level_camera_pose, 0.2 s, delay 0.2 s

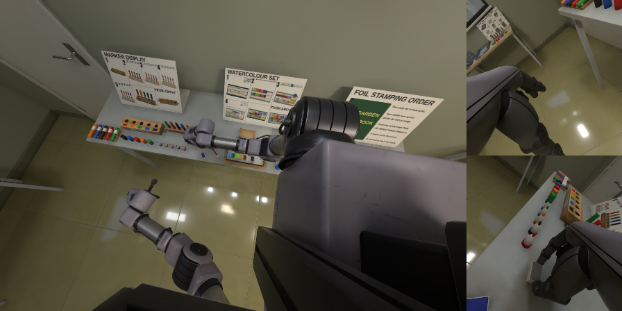R -233 851 363, 0 100 -1, -97 0 24, 13, tips 13 26 124, 22 65 125, 5 44 70, -11 40 62, -27 37 56. L -449 828 59, 0 100 0, 98 0 -19, 96, tips 15 12 123, 26 -105 124, 5 -106 125, -16 -106 122, -40 -102 103. Base. Camera 888, 0 95 31, 100 0 0
R442713341500600499403500524013t500500500i500500500m500500500r500500500l500500500 L388707265500600500598500481096t500500500i500500500m500500500r500500500l500500500 B500500500

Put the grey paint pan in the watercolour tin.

R464710335499600491424505564000t503513497i499488497m500500495r500501495l500501497
